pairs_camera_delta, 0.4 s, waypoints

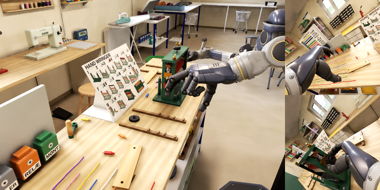R 262 -234 1386, -42 45 -79, -91 -19 37, 38, tips 13 20 124, 24 72 125, 8 74 126, -10 43 56, -22 42 51. L 117 11 587, -41 77 48, 90 43 7, 86, tips 15 4 124, 24 -97 125, 6 -98 126, -10 -40 66, -21 -39 59. Base. Camera 600, 0 -88 -47

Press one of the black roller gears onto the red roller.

R: position x=-7 y=+6 z=-12 rotation rx=-0.5 ry=+0.2 rz=+0.6 grip=-15 thumb thumb_x=+7 thumb_y=+41 thumb_z=-16 index index_x=-3 index_y=-19 index_z=-5 middle middle_x=-2 middle_y=-23 middle_z=-9 ring ring_x=+0 ring_y=+0 ring_z=+0 little little_x=+1 little_y=-1 little_z=+1 | L: position x=+0 y=+0 z=+0 rotation rx=+0.1 ry=+0.0 rz=+0.0 grip=-1 thumb thumb_x=+0 thumb_y=+1 thumb_z=+0 index index_x=+0 index_y=+0 index_z=+0 middle middle_x=+0 middle_y=-1 middle_z=+0 ring ring_x=+0 ring_y=+0 ring_z=+0 little little_x=+0 little_y=+0 little_z=+0 | base forward=+0 left=+0 turn_left=+0.0
